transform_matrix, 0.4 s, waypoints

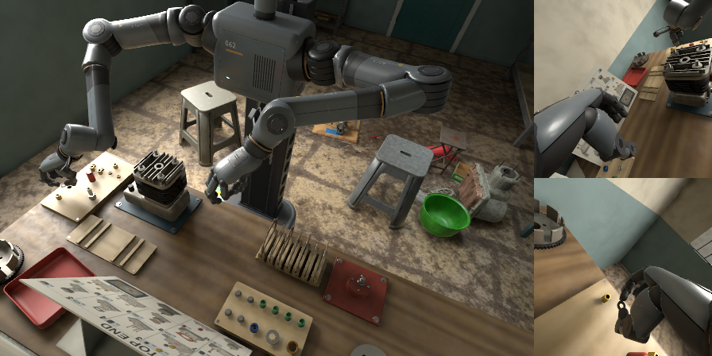R 586 -407 37, 0 0 -100, 34 -94 0, 4, tips 16 31 107, 25 59 109, 6 45 65, -14 43 58. L 505 144 243, 0 0 -100, -83 56 0, 47, tips 17 -15 124, 26 -78 125, 6 -78 125, -13 -40 66. Base. Camera 946 400 832, -65 -24 -72, -43 90 9
right matrix: 0.939 0.345 0.000 0.586 0.345 -0.939 0.000 -0.407 0.000 0.000 -1.000 0.037; gripper: 0.004; thumb: 0.016 0.031 0.107; index: 0.025 0.059 0.109; middle: 0.006 0.045 0.065; ring: -0.014 0.043 0.058
left matrix: -0.565 -0.825 -0.003 0.505 -0.825 0.565 0.000 0.144 0.002 0.002 -1.000 0.243; gripper: 0.047; thumb: 0.017 -0.015 0.124; index: 0.026 -0.078 0.125; middle: 0.006 -0.078 0.125; ring: -0.013 -0.040 0.066
base: 0.000 0.000 0.000

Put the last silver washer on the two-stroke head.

right matrix: 0.939 0.345 -0.007 0.558 0.345 -0.939 -0.006 -0.360 -0.008 0.003 -1.000 0.110; gripper: 0.000; thumb: 0.018 0.041 0.103; index: 0.024 0.050 0.104; middle: 0.006 0.045 0.064; ring: -0.013 0.043 0.056
left matrix: -0.565 -0.825 -0.002 0.505 -0.825 0.565 0.000 0.144 0.002 0.002 -1.000 0.243; thumb: 0.016 -0.015 0.124; index: 0.026 -0.079 0.125; middle: 0.006 -0.079 0.125
